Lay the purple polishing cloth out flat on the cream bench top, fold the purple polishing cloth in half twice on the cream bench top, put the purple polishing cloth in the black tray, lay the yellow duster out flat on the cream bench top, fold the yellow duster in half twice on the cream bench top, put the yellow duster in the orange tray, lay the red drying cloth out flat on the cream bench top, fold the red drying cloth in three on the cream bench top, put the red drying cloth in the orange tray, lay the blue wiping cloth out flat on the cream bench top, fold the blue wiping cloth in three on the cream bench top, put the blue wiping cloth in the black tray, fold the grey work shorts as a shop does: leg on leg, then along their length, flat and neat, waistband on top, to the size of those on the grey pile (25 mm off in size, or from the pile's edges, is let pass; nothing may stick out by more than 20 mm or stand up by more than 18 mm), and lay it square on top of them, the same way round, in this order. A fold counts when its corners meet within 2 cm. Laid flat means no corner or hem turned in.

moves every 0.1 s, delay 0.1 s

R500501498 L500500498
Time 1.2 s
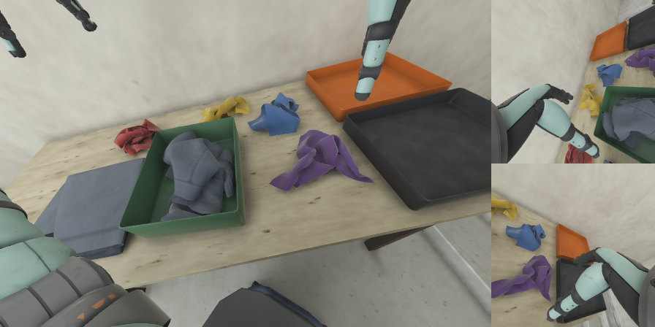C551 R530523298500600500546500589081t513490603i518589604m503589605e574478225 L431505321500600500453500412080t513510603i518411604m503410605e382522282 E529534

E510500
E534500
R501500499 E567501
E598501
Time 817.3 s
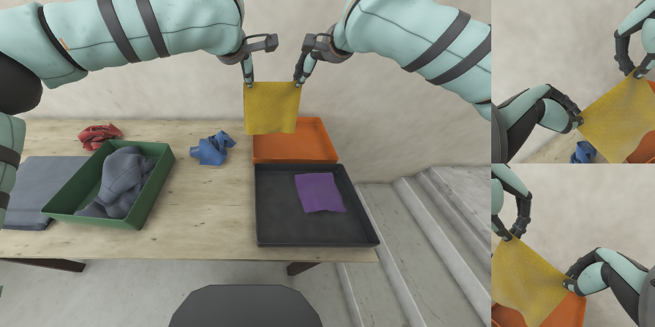C550 R534548361480597516498483599002t514534603i517548605m503548604e602532289 L503548361523596517499518402001t513467603i517454605m503452605e425518297 E500540

hold
hold
R499502499 L499502499
R500508501e499508503 L500508500e500512505
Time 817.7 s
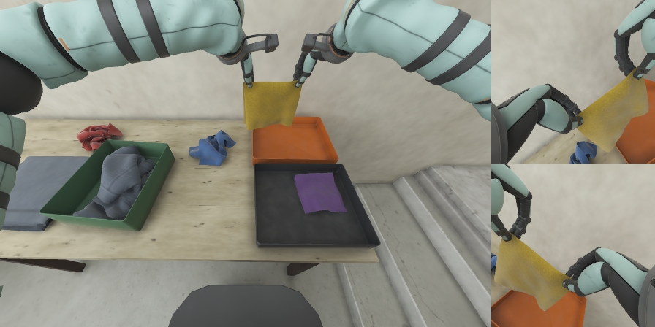C550 R534548360480597516497483599002t514534603i517548605m503548604e602532289 L503548361523596517499518402001t513467603i517454605m503452605e425518297 E500540

R500517501499500500500e500518506 L500517501499500500500e499524509
R500525501e502525508 L500525502e498532511
R500528501e503529508 L500529501e497536512
R499522500e502524507 L499523500e497530510
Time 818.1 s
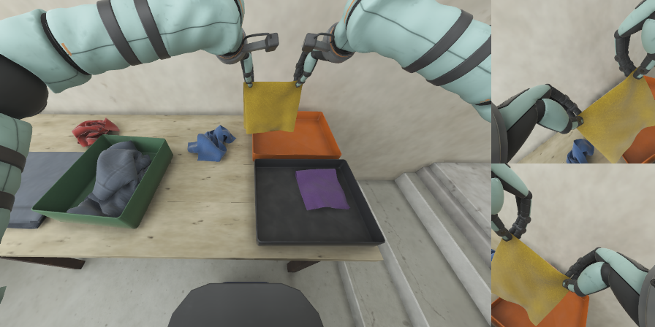C552 R534549358480597515498484599002t514534603i517548605m503548605e603533288 L503549358523596516499517401001t513467603i517454605m503452605e424522297 E500540

R499517498500500500500e502519506 L499517498500500500500e498523508
R500516497e502519507 L499516497e499522508
R500519498e502522507 L500518498e499524509
R500516499e502520507 L500516499e499522509
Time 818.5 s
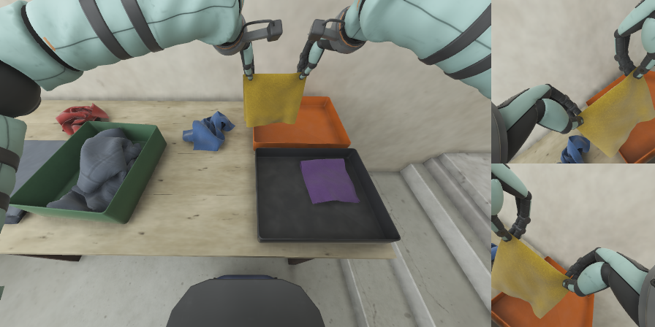C555 R534548352480597515498484599002t514534603i517548605m503548604e604532284 L502547352523596516499517401001t513467603i517454605m503452605e423523295 E500540

R500511498e502517507 L500512497501500500500e499520508
R499505496501500500500e501513506 Le499516507
R499498496 L499498496
hold
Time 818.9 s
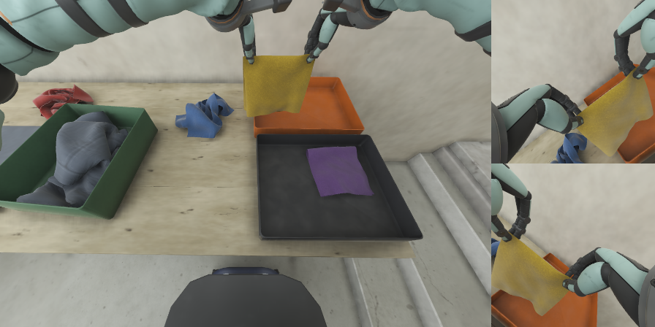C558 R534541345480597515498484599002t514534603i517548605m503548604e605527280 L503541345523596517499517402001t513467603i517454605m503452605e422519292 E500540

hold
hold
R500503500
hold
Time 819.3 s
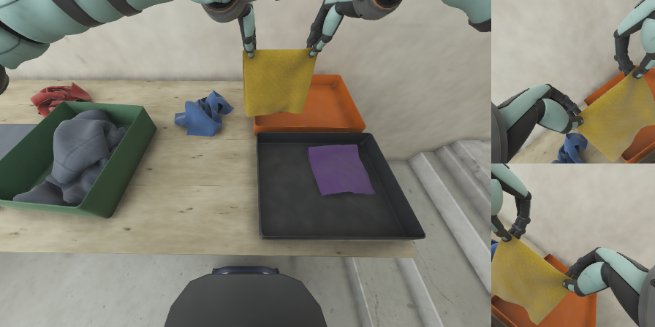C558 R534539344480597516498483599002t514534603i517548605m503548604e605527280 L503539344523596517499518402001t513467603i517454605m503452605e422519292 E500540

hold
hold
hold
hold
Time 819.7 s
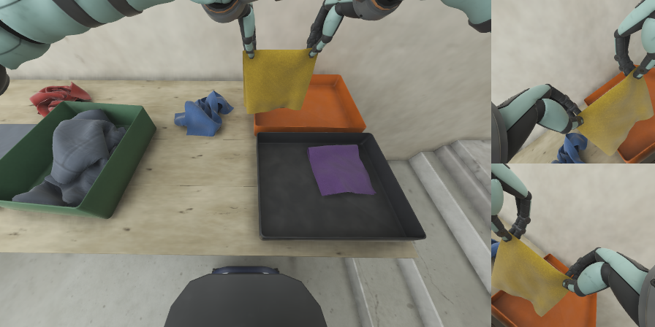C558 R534540344480597516498483599002t514534603i517548605m503548604e605527280 L503539344523596517499517402001t513467603i517454605m503452605e422519292 E500540

hold
hold
hold
hold
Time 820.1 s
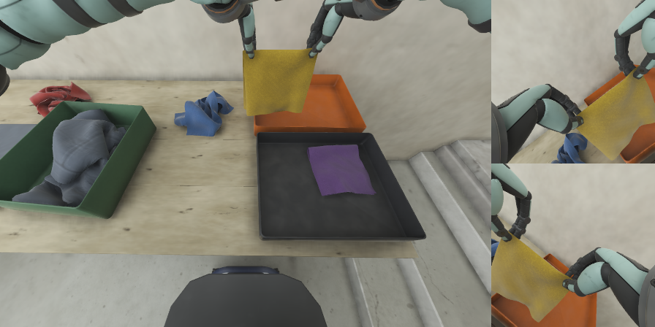C558 R534540344480597516498484599002t514534603i517548605m503548604e605527280 L503540344523596517499517402001t513467603i517454605m503452605e422519291 E500540

hold
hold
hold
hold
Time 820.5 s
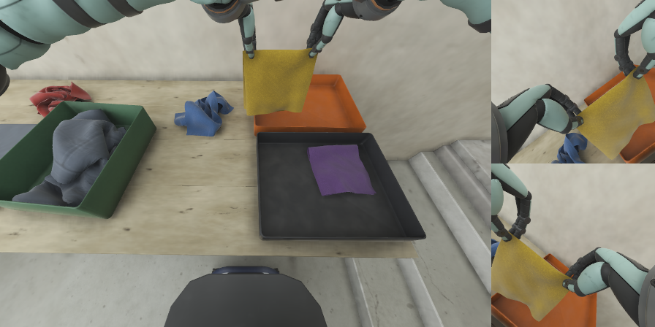C558 R534540344480597516498484599002t514534603i517548605m503548604e605527280 L503540344523596517499517402001t513467603i517454605m503452605e422519292 E500540

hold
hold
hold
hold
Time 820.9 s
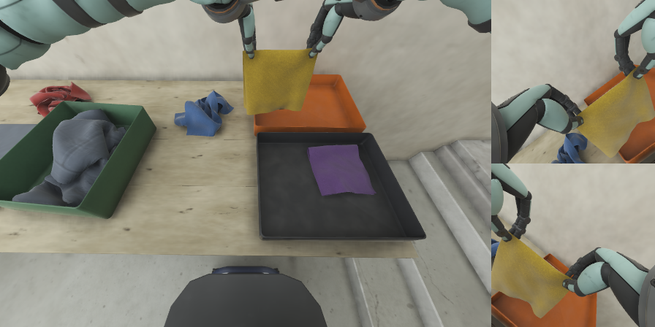C558 R534540344480597516498484599002t514534603i517548605m503548604e605527280 L503540344523596517499517402001t513467603i517454605m503452605e422519292 E500540

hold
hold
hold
R503501504501500500500 L503501504502500500500
